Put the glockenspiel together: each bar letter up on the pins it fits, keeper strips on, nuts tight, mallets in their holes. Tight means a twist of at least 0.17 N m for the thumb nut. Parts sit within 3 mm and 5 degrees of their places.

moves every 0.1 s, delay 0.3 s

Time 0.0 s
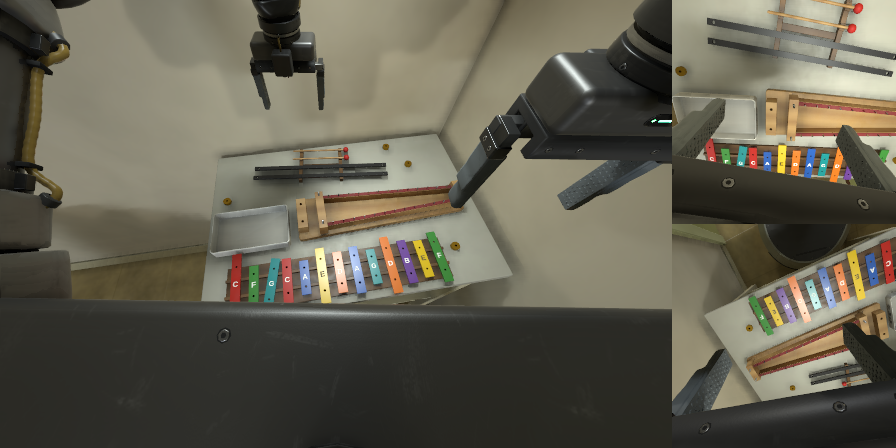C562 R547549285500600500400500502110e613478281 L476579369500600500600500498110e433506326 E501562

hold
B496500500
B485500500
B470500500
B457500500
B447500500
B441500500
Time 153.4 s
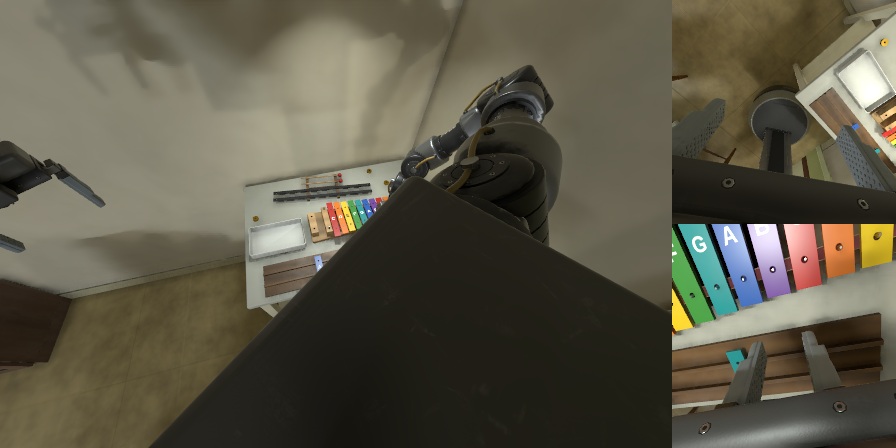C557 R546682364491600498597509523036e589562364 L381580303500600500566500575110e386507242 E451557

R477508469501500497500
R485515479500500498500
R492522487500500498500
R497523494500500499500
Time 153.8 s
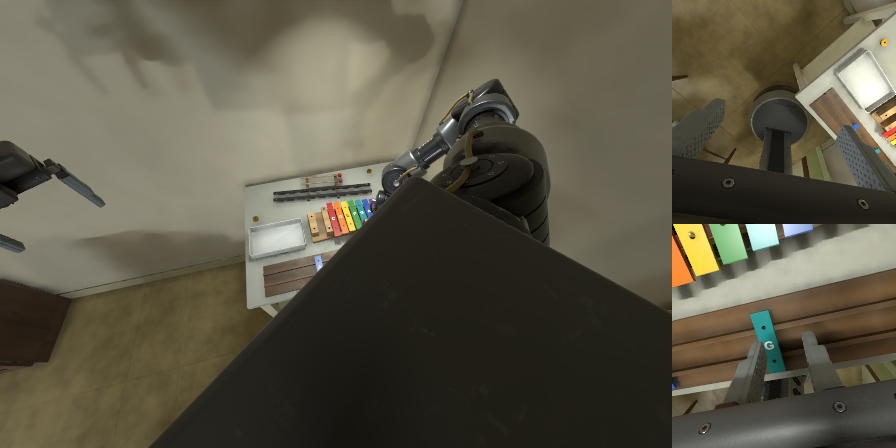C557 R534683348497600500597503523036e578570368 L381580303500600500566500575110e386507242 E451557

R499519498
R501513500
R500508500
hold
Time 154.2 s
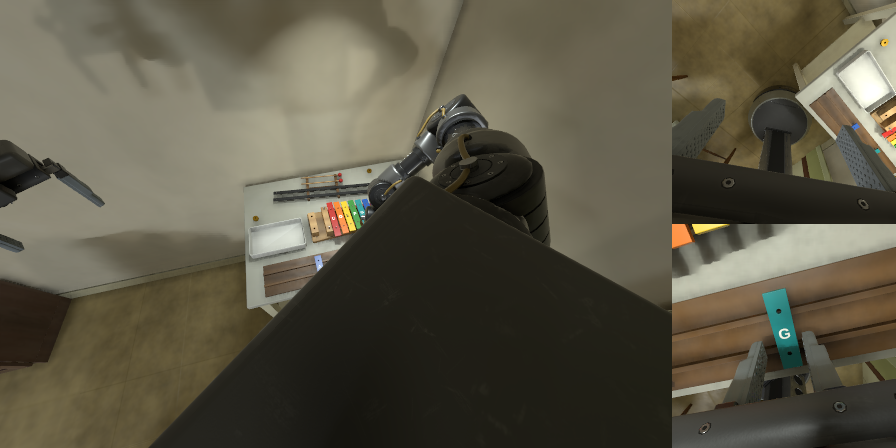C557 R529691342500600501597500523036e569579369 L381580303500600500566500575110e386507242 E451557

hold
R500500500
hold
hold
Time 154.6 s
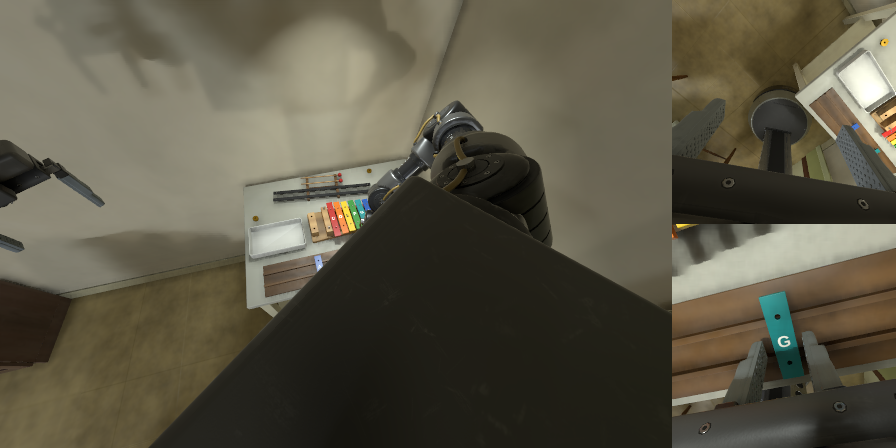C557 R529695342500600500597500523036e568581368 L381580303500600500566500575110e386507242 E451557

R500501500
R500503499
R500506498
R500508498500499500500
R500509499
R501509499
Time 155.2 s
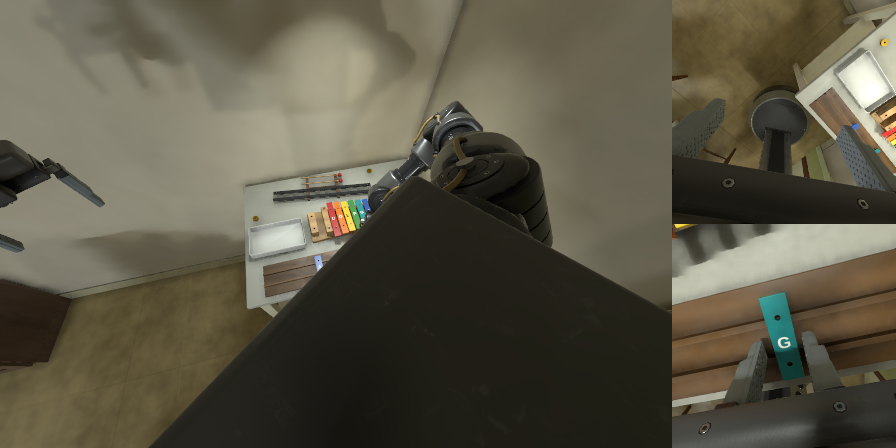C557 R529695342500600500597500523036e568581368 L381580303500600500566500575110e386507242 E451557

R501507499
R500504500
R499502500
hold
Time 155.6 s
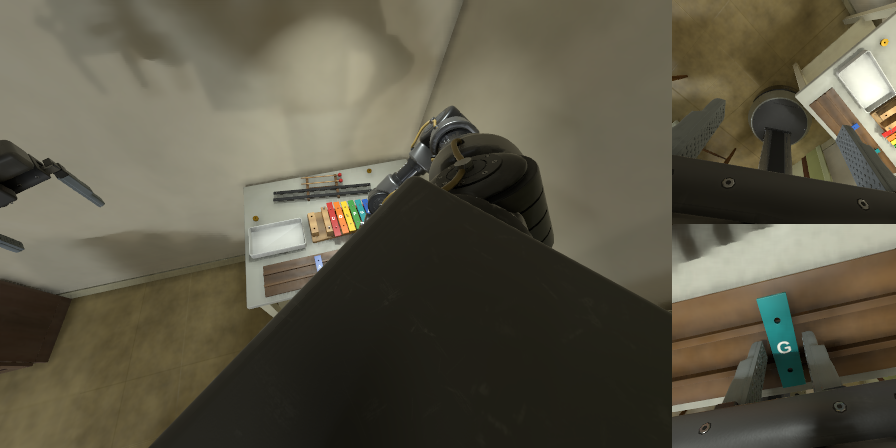C557 R530699341500600500597500524036e567584368 L381580303500600500566500575110e386507242 E451557

hold
hold
R501500500500500500464
hold
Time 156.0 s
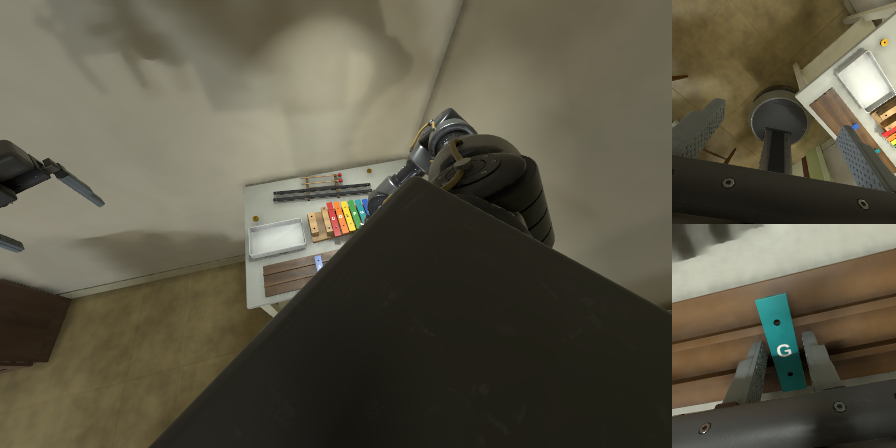C557 R529700341500600500597500524036e566585368 L381580303500600500566500575110e386507242 E451557

hold
hold
hold
hold
hold
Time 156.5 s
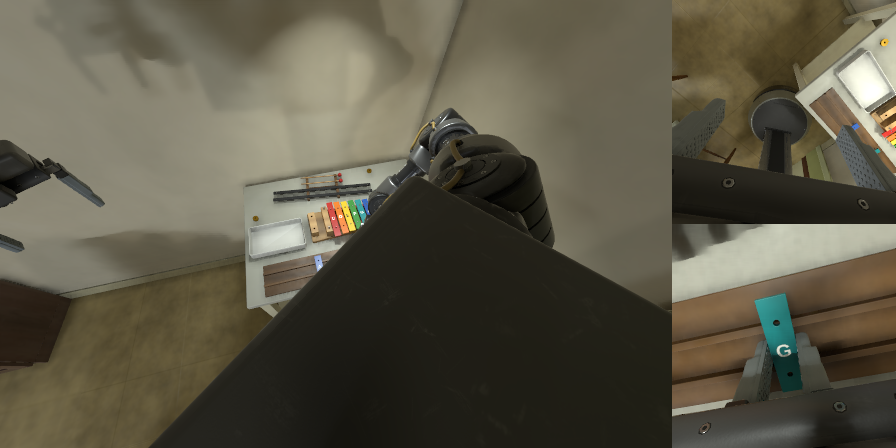C557 R530700341500600500597500524025e567585367 L381580303500600500566500575110e386507242 E451557

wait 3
R499498500
R499496500
R499493500
R500490499
R500485499
R500481500
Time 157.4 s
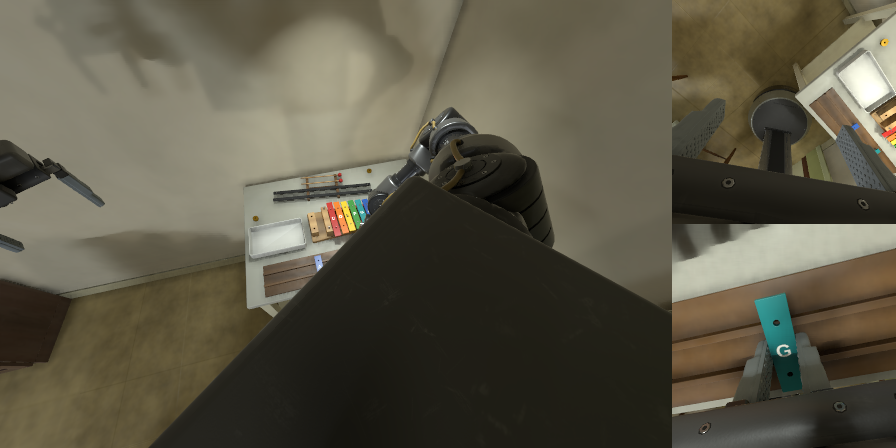C557 R529699341500600500597500524024e567584368 L381580303500600500566500575110e386507242 E451557

R500478500
R501476501
R505475506
R511476512499500501500
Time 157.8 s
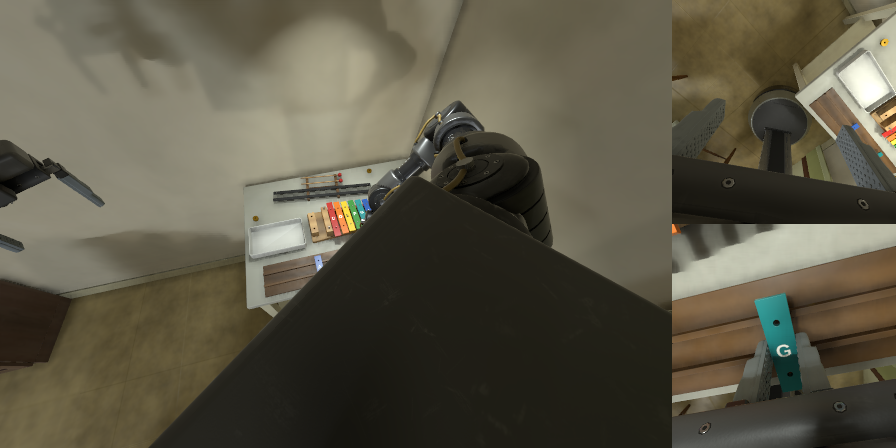C557 R529693341499600500597500524024e569581368 L381580303500600500566500575110e386507242 E451557

R518484521499500502500
R523492528499500503500
R526498531499500503500
R526499532499500503500
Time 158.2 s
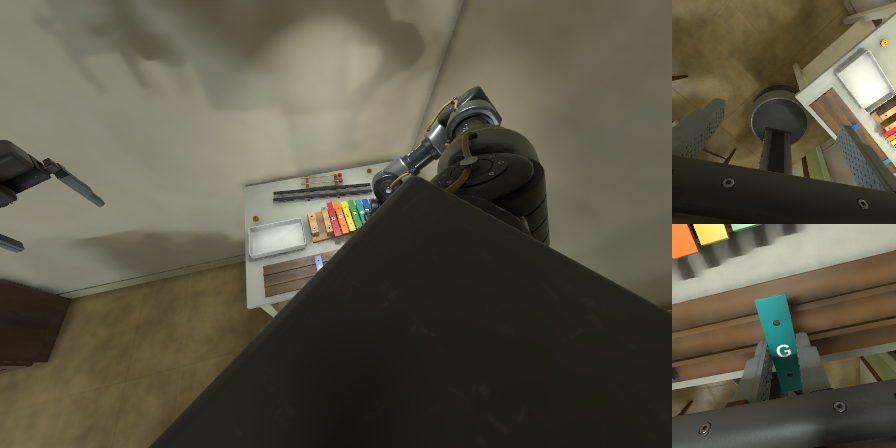C557 R533683344499600500597501524024e575574369 L381580303500600500566500575110e387507242 E451557

R525499530500500504500
R525499529500500504500
R526500529500500503500
R525500530499500503500
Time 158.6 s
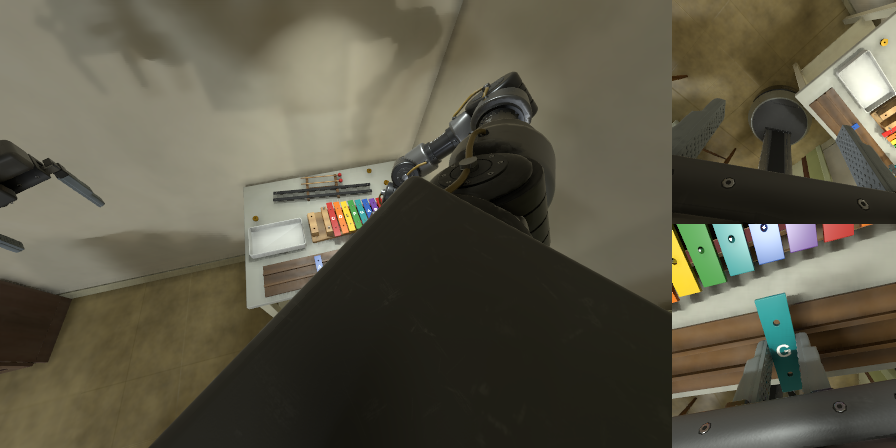C557 R542682357494600498597506524024e585565365 L381580303500600500566500575110e386507242 E451557

R525499531499501503500
R525499531499501503500
R525499530500500503500
R525499529500500503500
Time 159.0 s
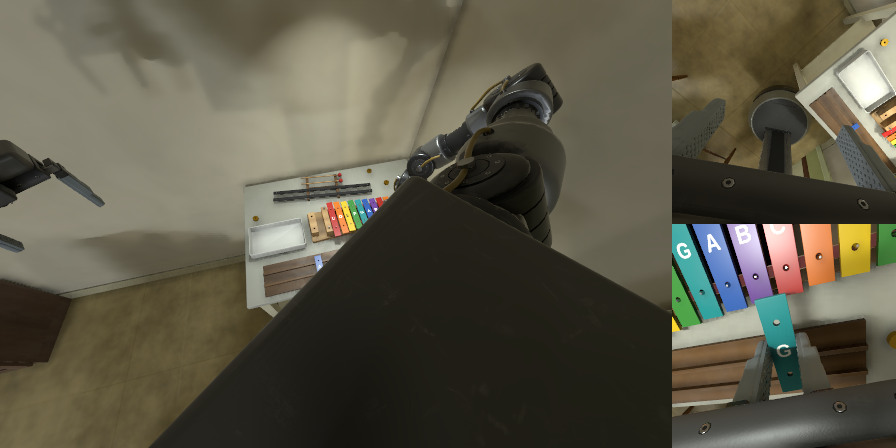C557 R553682370489599497596511524024e592560362 L381580303500600500566500575110e386507242 E451557

R525499530500500503500
R525499529500500503500
R525499529500500503500
R523499527499500503500
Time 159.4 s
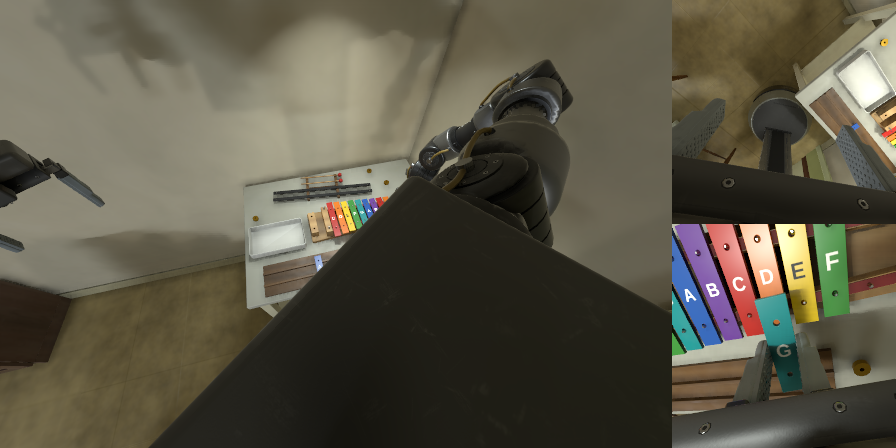C557 R563682382485599496596516523024e594558361 L381580303500600500566500575110e386507242 E451557

R521499524
R518500520500500502500
R514504516
R510508512500500501500e489511506
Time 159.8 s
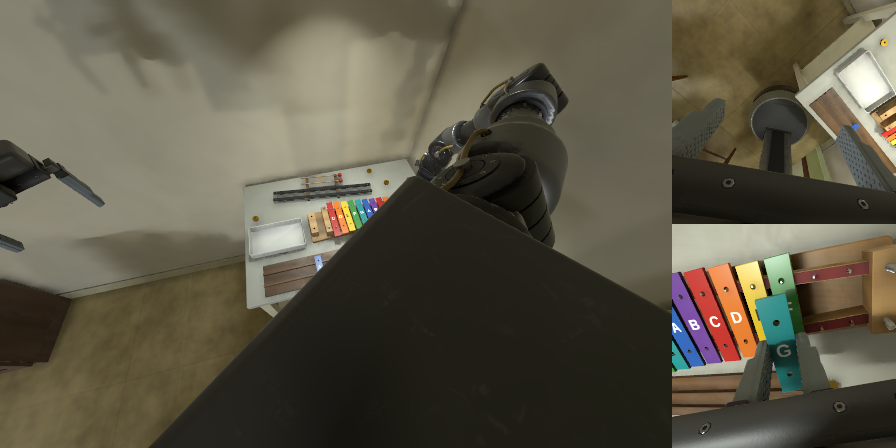C557 R573682393480598495595520523024e593560361 L381580303500600500566500575110e386507242 E451557

R506510507
R501510503
R501508499
R500505499
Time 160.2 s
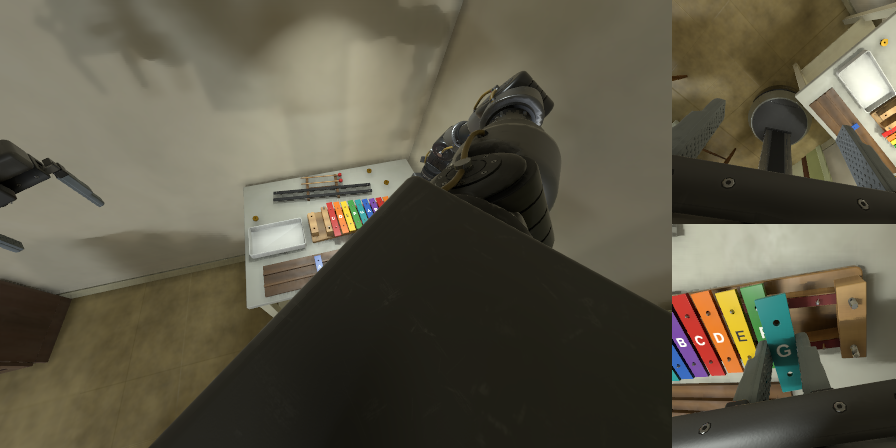C557 R579684400478597495595522524024e590563363 L381580303500600500566500575110e386507242 E451557

R500503500
R499504500
R500504500
R500503500
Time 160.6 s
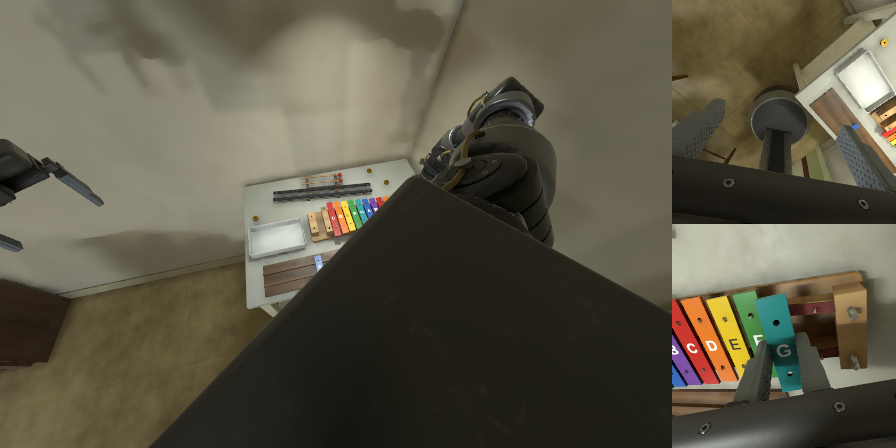C557 R579687400479598495595522524024e588566363 L381580303500600500566500575110e386507242 E451557

R500502500
R499501499
hold
R500500500
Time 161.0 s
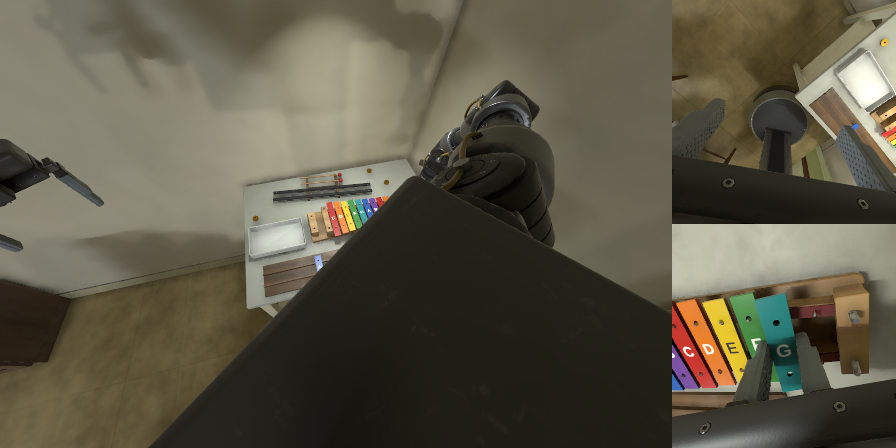C557 R579689400479598495595522524024e587568364 L381580303500600500566500575110e386507242 E451557

R500500500
hold
hold
hold
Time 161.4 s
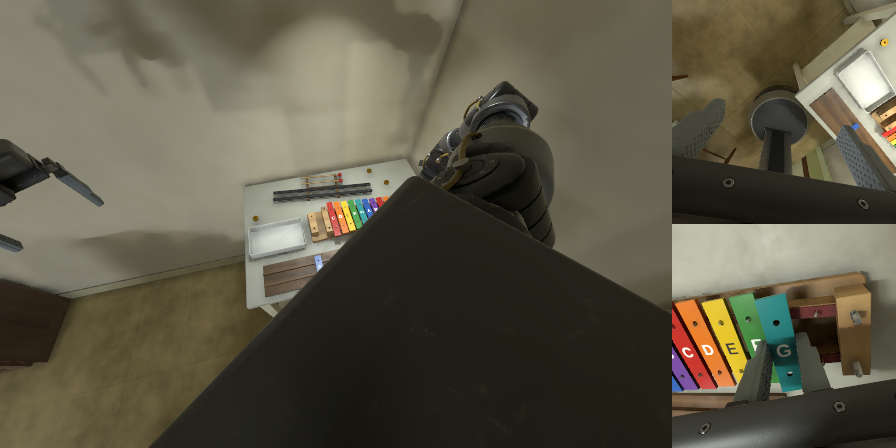C557 R579689400479598495595522523024e587568364 L381580303500600500566500575110e386507242 E451557

R501500500
hold
R501500500
hold
R500499500
hold
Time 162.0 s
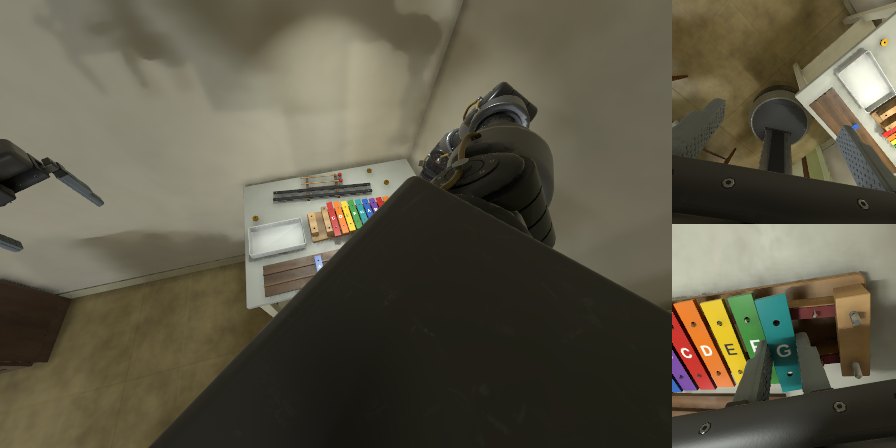C557 R579689400479598495595522523024e586569364 L381580303500600500566500575110e386507242 E451557

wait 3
R500500500
R500501500
R500502500
R500503499
R500503499
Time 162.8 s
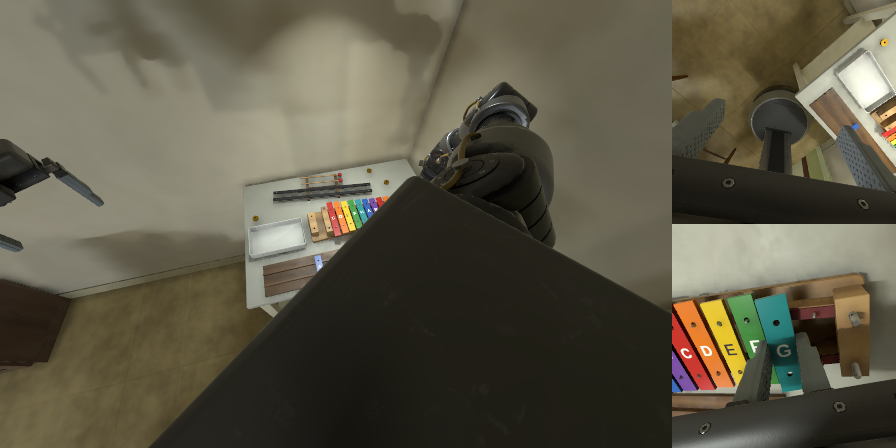C557 R579689400479598495595522523024e586569364 L381580303500600500566500575110e386507242 E451557

hold
hold
R500500500
hold
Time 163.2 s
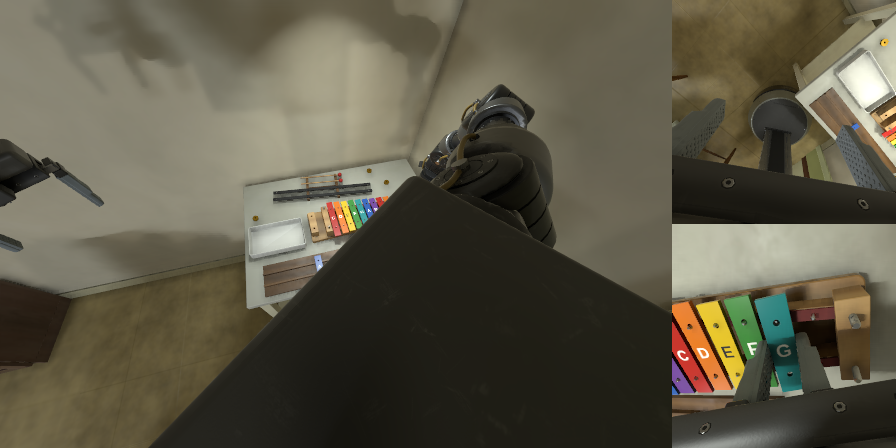C557 R579691400479598495595522523024e586570364 L381580303500600500566500575110e386507242 E451557

hold
R500500500500500500515
R500500500500500500512
hold
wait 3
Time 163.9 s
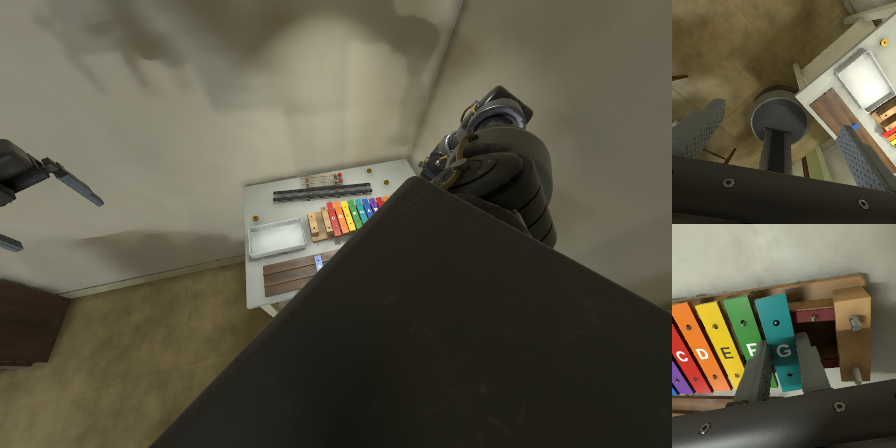C557 R579691400478598495595522523025e586571364 L381580303500600500566500575110e386507242 E451557

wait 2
R499497499
R499493499
R500487500
R500482499
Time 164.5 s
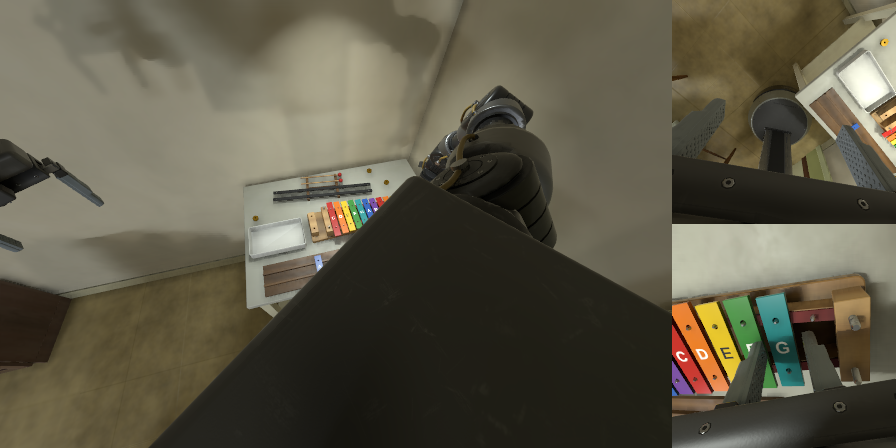C557 R579691400479598495595522523036e586571364 L381580303500600500566500575110e386507242 E451557

R495477495500498500500
R487477490500494500500
R476485483501489500500
R467494476502485499540
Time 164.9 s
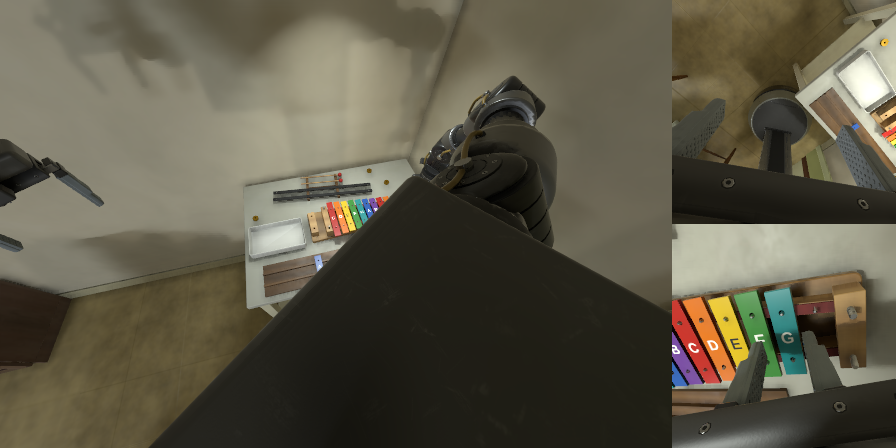C557 R579685400479598495595522524036e588566363 L381580303500600500566500575110e386507242 E451557

R462500472502483499540
R460500471502481499540
R459500470502481498540
R458499469503481498540
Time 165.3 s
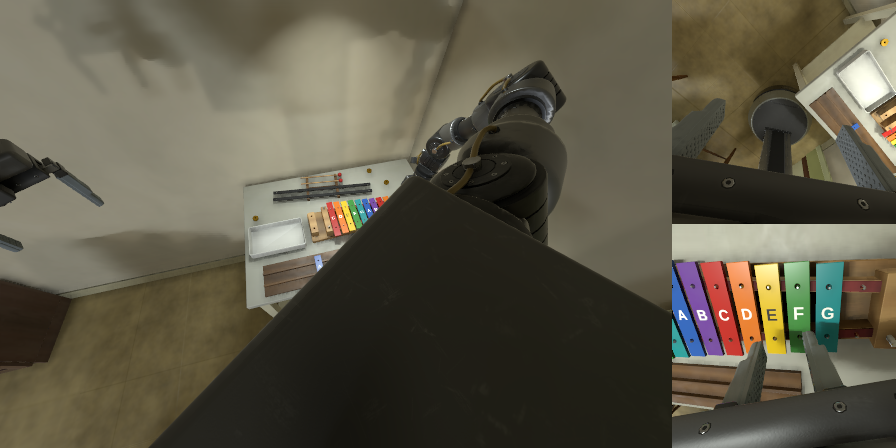C557 R568680392480598494589520540044e592559362 L381580303500600500566500575110e386507242 E451557

R458499470503481499527
R459500470502481499500
R459501470502481499500e480508511
R460501469502481498500
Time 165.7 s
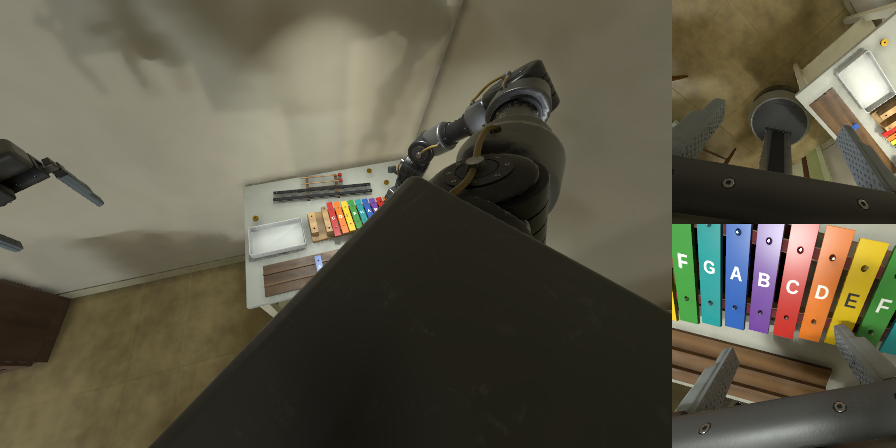C557 R551680380485599493576516563102e591559363 L381580303500600500566500575110e386507242 E451557

R459500470503481498500 L500500500
R459500469503480499500
R460500470502481499500
R461500470502481498500
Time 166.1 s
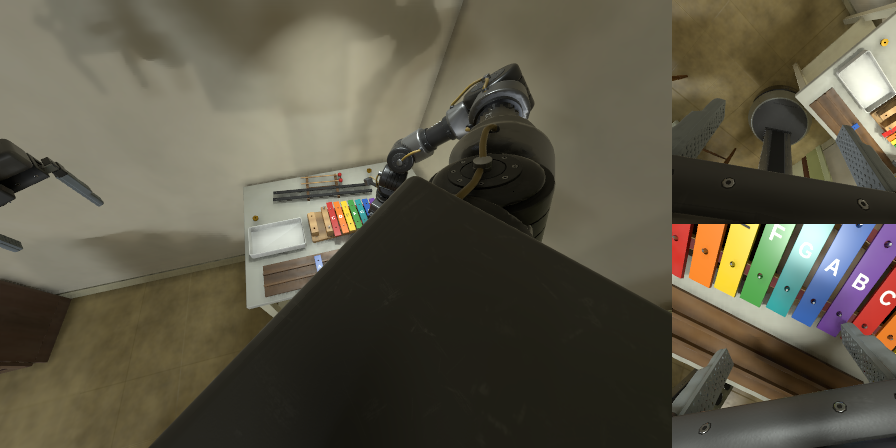C557 R535680367489599493556512582107e583562367 L381580303500600500566500575110e386507242 E451557

R459500470502481498500
R459500470503481499500
R458499471503481499500
R459499471502481498500e444513505
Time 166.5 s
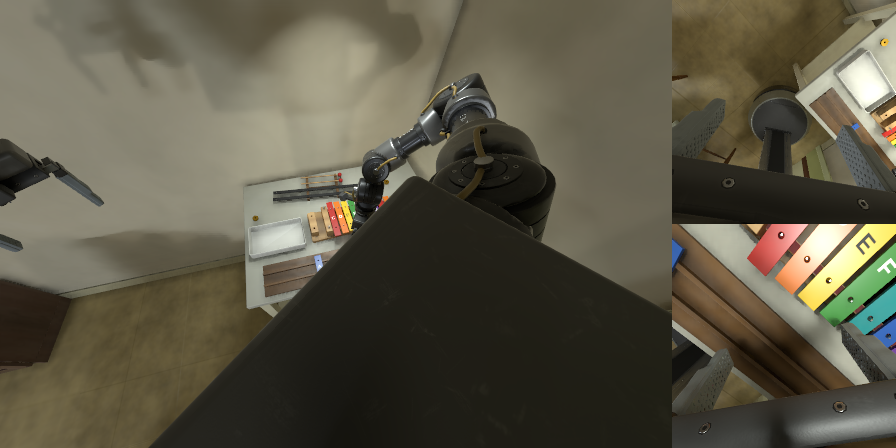C557 R518680355493600494531508595107e570568372 L381580303500600500566500575110e386507242 E451557

R458500471502481498500e438513502
R460502470503481498500e438513498
R463504471503482498500e441515493
R465507474502484499500e446514490
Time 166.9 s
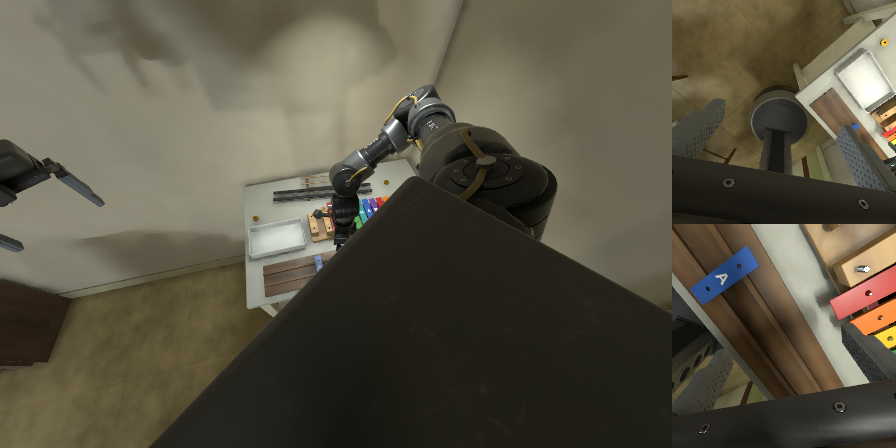C557 R501680343496600496504504600107e549576375 L381580303500600500566500575110e386507242 E451557

R475515482501489499500
R486523489501493500500
R495525496
R500523499
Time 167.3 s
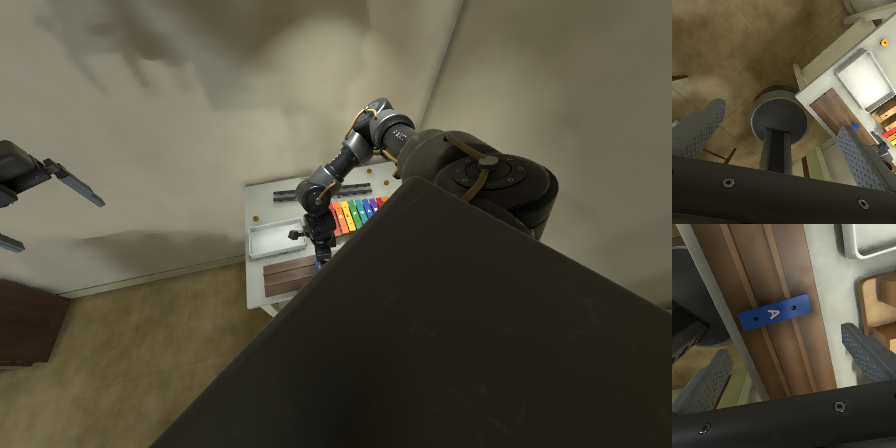C557 R486683332499600499480501598107e526581373 L381580303500600500566500575110e387507242 E451557

R501515501
R501509500500500500500
hold
hold
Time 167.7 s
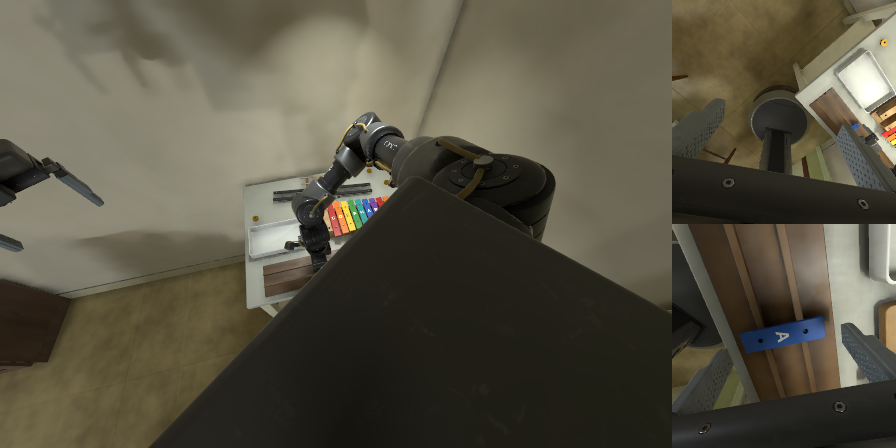C557 R484692330499600500476500597107e520588369 L381580303500600500566500575110e386507242 E451557

R500500500
hold
hold
R500501499
R500503499
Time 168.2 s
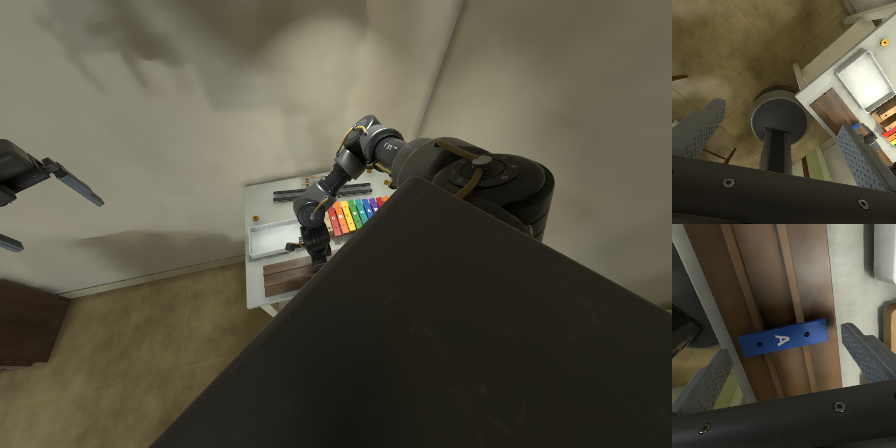C557 R484693330499600500476500597107e520589368 L381580303500600500566500575110e387507242 E451557

R501506499500500499500
R502509499
R501511499
R500512499501500500500
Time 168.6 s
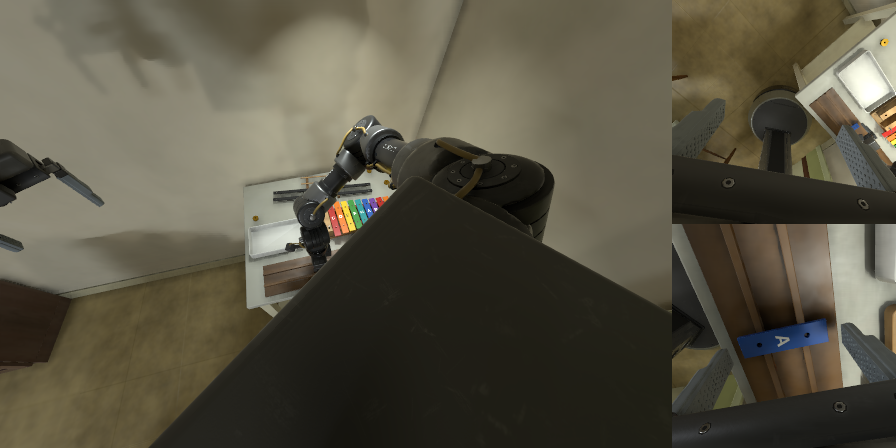C557 R484694330499600500476500597107e520590368 L381580303500600500566500575110e386507242 E451557

R500509499
R500505500
R500502500
hold
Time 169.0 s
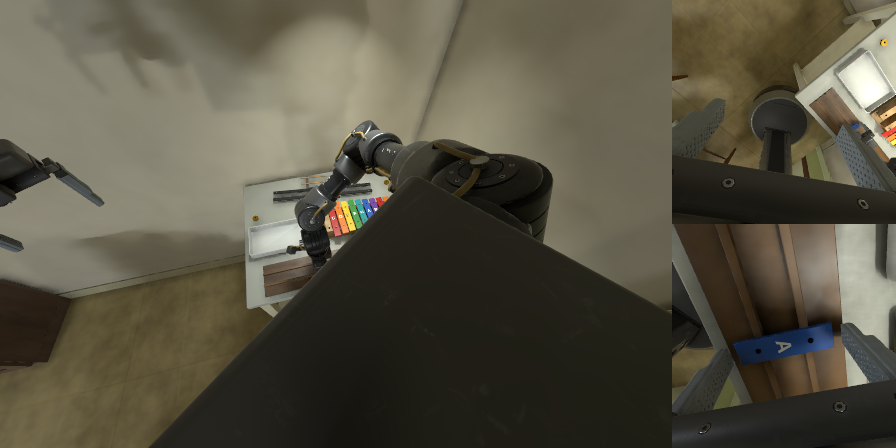C557 R484698330500600500476500597107e519592366 L381580303500600500566500575110e386507242 E451557

hold
hold
R500499500500500500471
hold
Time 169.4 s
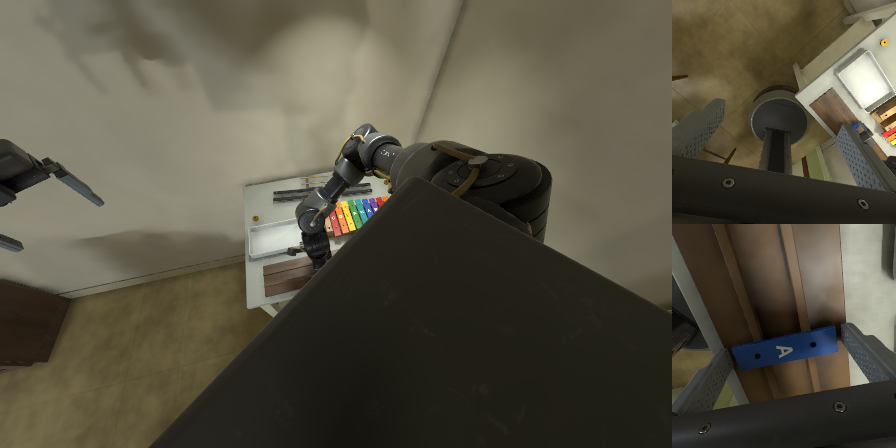C557 R484700330500600500476500597107e519593366 L381580303500600500566500575110e386507242 E451557

hold
R500500500
hold
hold
hold
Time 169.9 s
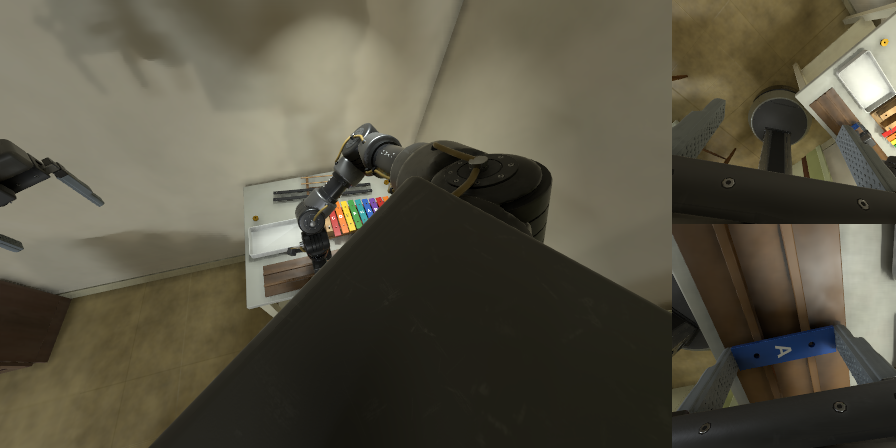C557 R484700330500600500476500597092e519593366 L381580303500600500566500575110e386507242 E451557

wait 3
R500499500
R500496500
R500492500
R500489500
R500485500
R500481500
R500476500
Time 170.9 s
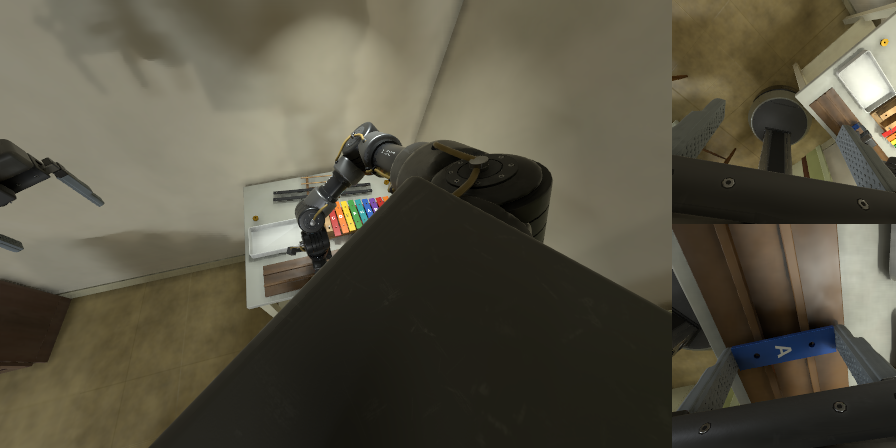C557 R484698330500600500476500597092e519592366 L381580303500600500566500575110e387507242 E451557

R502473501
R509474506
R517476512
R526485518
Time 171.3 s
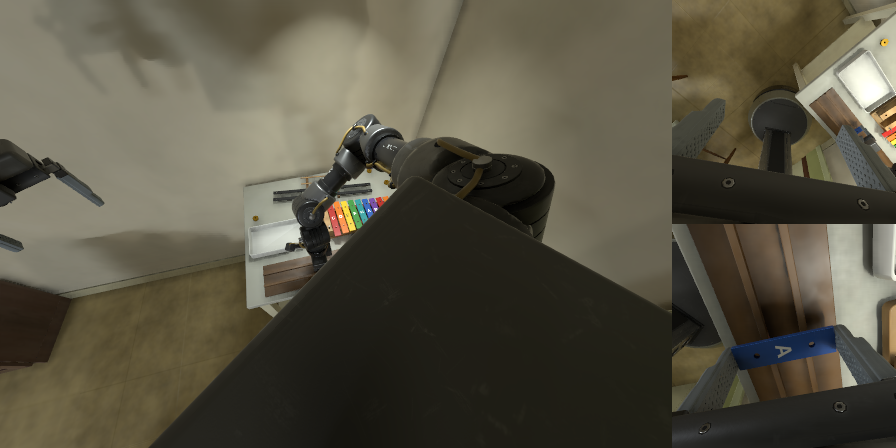C557 R484691330500600501476499597092e520588369 L381580303500600500566500575110e386507242 E451557

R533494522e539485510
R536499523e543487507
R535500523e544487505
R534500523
